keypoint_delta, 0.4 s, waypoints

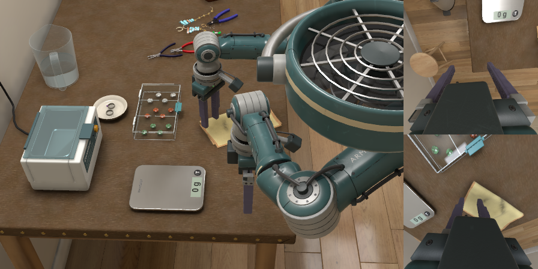R -21 993 1005, 0 100 -1, 65 0 76, 31. L 56 886 686, 0 100 0, 6 0 100, 80. Camera 1046, -3 72 69, 100 4 0

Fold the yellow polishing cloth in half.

R498512491486499520514499482
